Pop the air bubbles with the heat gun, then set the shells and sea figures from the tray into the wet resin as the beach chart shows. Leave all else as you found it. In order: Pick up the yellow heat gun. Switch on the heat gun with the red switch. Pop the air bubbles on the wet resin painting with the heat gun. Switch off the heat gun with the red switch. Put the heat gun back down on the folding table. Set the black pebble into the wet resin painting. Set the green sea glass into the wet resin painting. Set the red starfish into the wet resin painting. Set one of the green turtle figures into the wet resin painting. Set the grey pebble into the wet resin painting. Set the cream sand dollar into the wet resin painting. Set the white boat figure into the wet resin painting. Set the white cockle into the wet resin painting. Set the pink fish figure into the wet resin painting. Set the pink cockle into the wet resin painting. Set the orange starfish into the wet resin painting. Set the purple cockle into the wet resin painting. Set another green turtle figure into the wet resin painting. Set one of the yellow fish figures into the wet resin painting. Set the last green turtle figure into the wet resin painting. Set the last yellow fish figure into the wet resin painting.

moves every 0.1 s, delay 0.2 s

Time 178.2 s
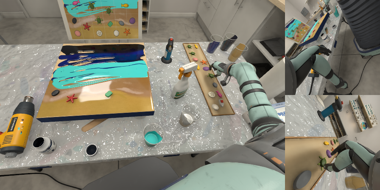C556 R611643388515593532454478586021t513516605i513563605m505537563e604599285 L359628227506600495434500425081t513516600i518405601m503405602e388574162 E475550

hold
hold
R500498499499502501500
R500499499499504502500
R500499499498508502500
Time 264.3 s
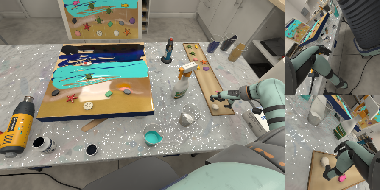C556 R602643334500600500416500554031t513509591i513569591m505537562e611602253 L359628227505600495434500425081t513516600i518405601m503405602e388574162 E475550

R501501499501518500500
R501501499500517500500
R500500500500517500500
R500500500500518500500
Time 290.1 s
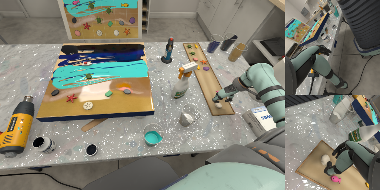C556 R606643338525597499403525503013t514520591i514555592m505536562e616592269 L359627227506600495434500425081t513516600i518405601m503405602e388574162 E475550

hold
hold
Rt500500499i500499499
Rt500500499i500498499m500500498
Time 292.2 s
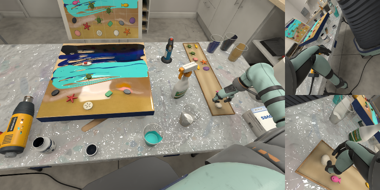C556 R606643338525597499403525503011t513522593i515555591m505536562e616592269 L359627227506600495434500425081t513516600i518405601m503405602e388574162 E475550

Rt500499501
Rt500498501
hold
Rt500498501
hold
R500499499t494494504
hold
R500500499t495495503
R499501499t498497502
R499501499t499497502
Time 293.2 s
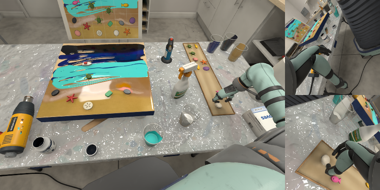C556 R606643338525597499403525503018t508515598i515555591m505536562e616592268 L359627227506600495434500425081t513516600i518405601m503405602e388574162 E475550

R499501499t499498502
R498502499t499498502
R498502499t499498501
R498502499t500498501
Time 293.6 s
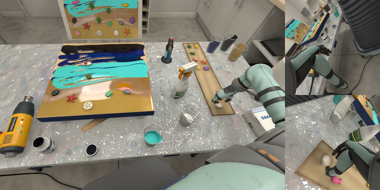C556 R606644337525597499403525503021t507511601i515555591m505536562e616593268 L359627227506600495434500425081t513516600i518405601m503405602e388574162 E475550

R498502499t500499501
R499501499
R500501499t500499500
Rt500499500
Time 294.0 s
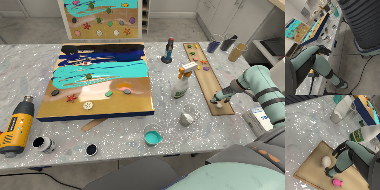C556 R605646337525597499403525503024t506509602i515555591m505536562e615594268 L359627227506600495434500425081t513516600i518405601m503405602e388574162 E475550

R500499499
hold
Rt500499501
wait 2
R500501499t500499500
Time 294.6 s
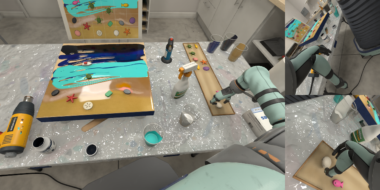C556 R604646337525597499403525503025t506508603i515555591m505536562e615594268 L359627227506600495434500425081t513516600i518405601m503405602e388574162 E475550

R500502499t499498500
R500502500
R501502500t499499500
R501501500
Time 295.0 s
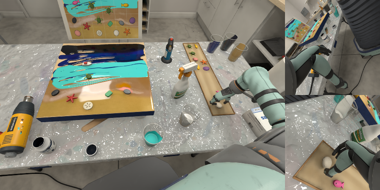C556 R604647337525597499403525503027t506506603i515555591m505536562e614595268 L359627227506600495434500425081t513516600i518405601m503405602e388574162 E475550

R500500500
hold
hold
Rt501499500
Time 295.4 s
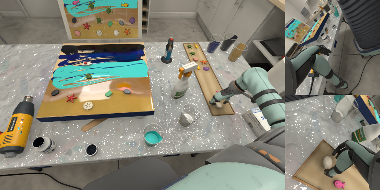C556 R604648337525597499403525503027t505506603i515555591m505536562e614595268 L359627227506600495434500425081t513516600i518405601m503405602e388574162 E475550

R501499499500501500500t502498500
R501500499t502498500
R501502499500502500500
R501502500500503500500t501499500
R501502500500503500500t501499500
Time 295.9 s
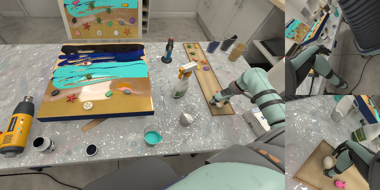C556 R605649337525597499403525504029t507504603i515555591m505536562e614595268 L359627227506600495434500425081t513516600i518405601m503405602e388574162 E475550

R500503500500503500500
R500502499t501499500
R501501499500502500500
R501501499t500499500
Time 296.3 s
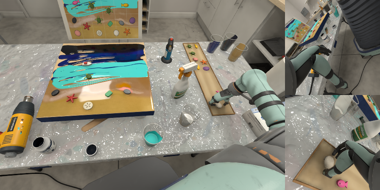C556 R605650337525597498404525508030t508503603i515555591m505536562e613596267 L359627227506600495434500425081t513516600i518405601m503405602e388574162 E475550

Rt500499500
Rt500499500
R501500500t500499500
Rt500499500
Rt500499500
Rt500499500
Rt500499500
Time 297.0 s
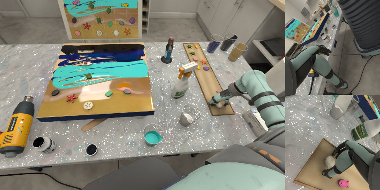C556 R605651337525597497404525510032t508500603i515555591m505536562e613597268 L359628227506600495434500425081t513516600i518405601m503405602e388574162 E475550

hold
Rt501502501
Rt501504501
Rt501504501
Rt501504501
Rt501504501
Rt500504500
Rt500504500
Rt499504500
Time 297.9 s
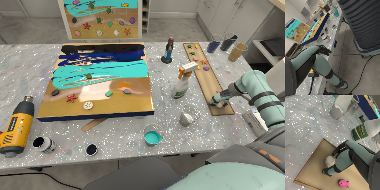C556 R605651337525597497404525510027t510506605i515555591m505536562e613597268 L359628227506600495434500425081t513516600i518405601m503405602e388574162 E475550

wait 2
R500499500500500498500t499504500
R500498500500500496500
hold
R500499500
hold
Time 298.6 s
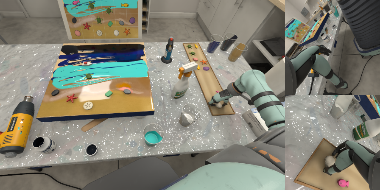C556 R605651337529596497405529510023t508510605i515555591m505536562e614596267 L359627227506600495434500425081t513516600i518405601m503405602e388574162 E475550

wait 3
R501499499
hold
Rt498498499
Rt499505500
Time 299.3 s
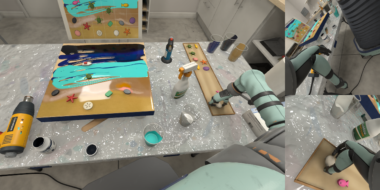C556 R605651337529596497405529510023t508510605i515555591m505536562e614596267 L359627227506600495434500425081t513516600i518405601m503405602e388574162 E475550

Rt499504500
Rt500504500
R500499500t500504500
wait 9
R501498499
hold
R500497500
R500496500
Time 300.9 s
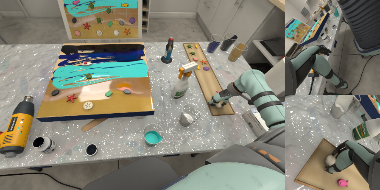C556 R605651337529596497405529510019t507514605i515556591m505536563e614596267 L359627227506600495434500425081t513516600i518405601m503405602e388574162 E475550

R500495500
R500495500t500502500
Rt500502500
hold
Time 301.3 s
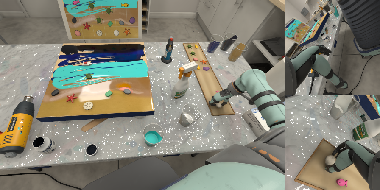C556 R605649337529596497405529510018t507515605i515555591m505536563e614596267 L359627227506600495434500425081t513516600i518405601m503405602e388574162 E475550

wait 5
R500497500
R500496500
R500494499
R500492499500500501500
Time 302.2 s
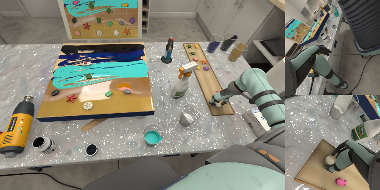C556 R605649337529596497405529510016t507517605i515555591m505536563e614595267 L359627227506600495434500425081t513516600i518405601m503405602e388574162 E475550

R499492500501502504500
R497492500502504508500
R495493500502505512500
R495494500502506513500
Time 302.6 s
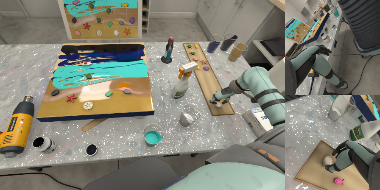C556 R605646337526596498404527511016t507517605i515555591m505536563e615594267 L359627227506600495434500425081t513516600i518405601m503405602e388574162 E475550

R495495501502506512500
R496496501502505511500
R497497500501503508500
R498498500501502505500
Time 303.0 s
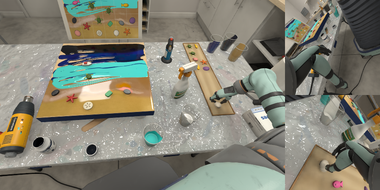C556 R601644338506600499402506521016t507517605i515555591m505536563e614596264 L359627227506600495434500425081t513516600i518405601m503405602e388574162 E475550

hold
hold
hold
Rt504502500i500503502m500500501
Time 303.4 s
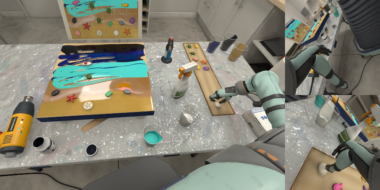C556 R600643338500600501403500523016t507517605i515555591m505536563e614597264 L359627227506600495434500425081t513516600i518405601m503405602e388574162 E475550

Rt525513499i499515508m499499513
Rt543529490i501542505m497525538
Rt544544476i503556491m497569536
Rt524551464i506546483m499586511
Rt498546465i507521488m501565488
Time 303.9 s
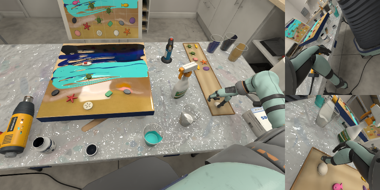C556 R600643338500600501403500523018t541534601i514584600m504546592e614597264 L359627227506600495434500425081t513516600i518405601m503405602e388574162 E475550

Rt490527478i505508493
Rt493510493i502499501m501506495
Rt497495505i496482514m500484510
Rt494482511i492455523m499444513
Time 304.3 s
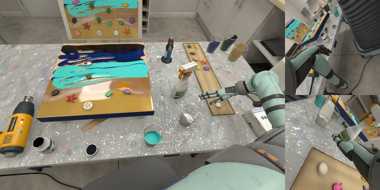C556 R600643338500600501403500523024t552584563i521618584m504624591e614597264 L359627227506600495434500425081t513516600i518405601m503405602e388574162 E475550

Rt484471510i494433517m501420485
Rt474464501i498440505m502435462
Rt476470495i501464498m503469463
Rt483479494i501485497
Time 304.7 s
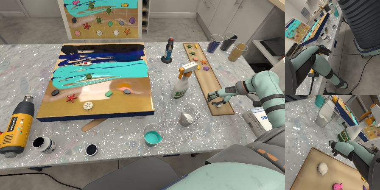C556 R600643338500600501403500523000t536559574i514554607m504543583e614597264 L359627227506600495434500425081t513516600i518405601m503405602e388574162 E475550

Rt492490497i500496499m500498494
Rt495496497i500498499m500500496
Rt499513507
Rt499513507
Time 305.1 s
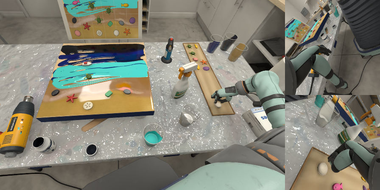C556 R600643338500600501403500523000t519538569i514541605m505536564e614597264 L359627227506600495434500425081t513516600i518405601m503405602e388574162 E475550

Rt499505511
Rt498488516
Rt499482517
Rt501485515
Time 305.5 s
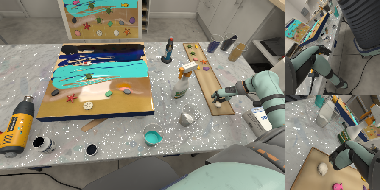C556 R600643338500600501403500523000t517541579i513548607m505537563e614597264 L359627227506600495434500425081t513516600i518405601m503405602e388574162 E475550

Rt500487512
Rt500488510
Rt499486508
Rt498485506
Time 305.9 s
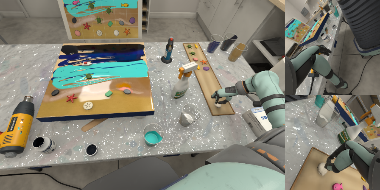C556 R600643338500600501403500523002t517522598i515538604m505537563e614597264 L359627227506600495434500425081t513516600i518405601m503405602e388574162 E475550

Rt498485505
Rt498486503
Rt498486501
Rt498492500
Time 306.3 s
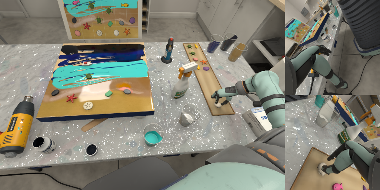C556 R600643338500600501403500523018t515506604i515538604m505537563e614597264 L359627227506600495434500425081t513516600i518405601m503405602e388574162 E475550

Rt499486497
Rt499487496
Rt500490497
hold
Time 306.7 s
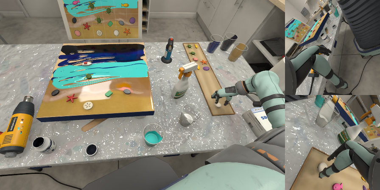C556 R600643338500600501403500523036t513489603i515538604m505537563e614597264 L359627227506600495434500425081t513516600i518405601m503405602e388574162 E475550

hold
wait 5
R500500499
R500501500
R500502500
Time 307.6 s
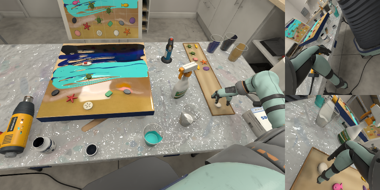C556 R600644338500600501403500523040t513484601i515538604m505537563e614597264 L359627227506600495434500425081t513516600i518405601m503405602e388574162 E475550

R501502500
R501501500
hold
hold
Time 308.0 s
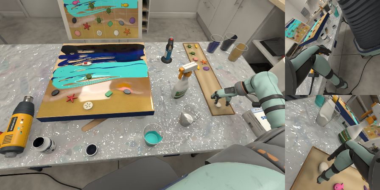C556 R600645338500600501403500523040t513484601i515538604m505537563e613597264 L359627227506600495434500425081t513516600i518405601m503405602e388574162 E475550

R500499499500500501500
R500500499500498501500t500501500
R500501500500496501500
R500502500500493501500
R500503500500492501500t500502501
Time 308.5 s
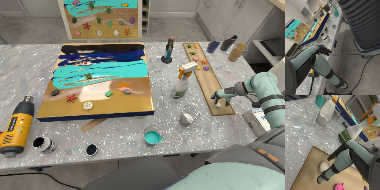C556 R600645338499600501402499521040t513485601i515538604m505537563e613597265 L359627227506600495434500425081t513516600i518405601m503405602e388574162 E475550

R499503500500492501500
R500504500500493500500
R500504500500496500500t500499500
R500503500
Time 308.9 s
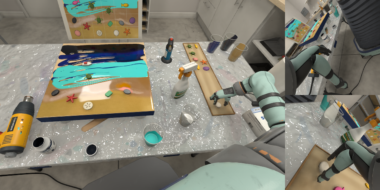C556 R600647338497600500401497510038t513487602i515539604m505537563e612597269 L359627227506600495434500425081t513516600i518405601m503405602e388574162 E475550

R500502499
R500502499t500498499
hold
R501500499t500499500i500502501
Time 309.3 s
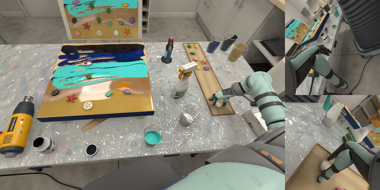C556 R600649338497600500400497508039t513486602i515539604m505537563e612597269 L359627227506600495434500425081t513516600i518405601m503405602e388574162 E475550

Rt500501500
hold
R501500499t500499500
Ri500501500
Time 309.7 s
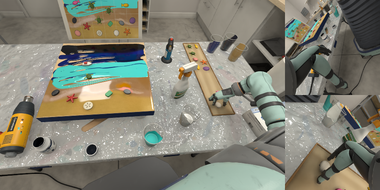C556 R600649338497600500400497508040t513485601i515539604m505537563e612597269 L359628227506600495434500425081t513516600i518405601m503405602e388574162 E475550

Rt501499500
hold
Rt499505502
hold
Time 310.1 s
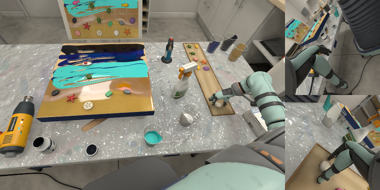C556 R600649338497600500400497508042t514484601i515539604m505537563e612597269 L359628227506600495434500425081t513516600i518405601m503405602e388574162 E475550

Rt498506502
hold
Rt498503501
hold
hold
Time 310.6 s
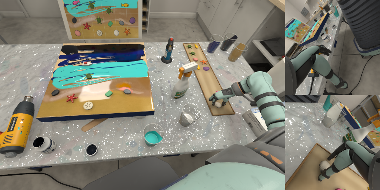C556 R600649338497600500400497508035t512490603i515540604m505537563e612597269 L359628227506600495434500425081t513516600i518405601m503405602e388574162 E475550

Rt498500500
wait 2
R501500499t500499500
R501499499t501500500
R501499500t501500500
Rt500501500
Rt500502500
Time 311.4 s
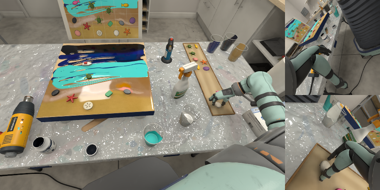C556 R600649338497600500400497508035t510491603i515540604m505537563e612597269 L359627227506600495434500425081t513516600i518405601m503405602e388574162 E475550

Rt500503501
Rt500505501
hold
Rt500503501
Rt501504501
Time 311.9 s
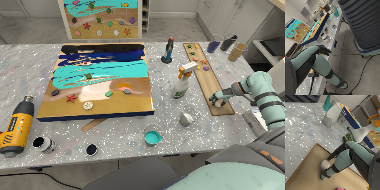C556 R600649338497600500400497508031t510495604i515540604m505537563e612597269 L359627227506600495434500425081t513516600i518405601m503405602e388574162 E475550

hold
Rt501503500
hold
hold
hold
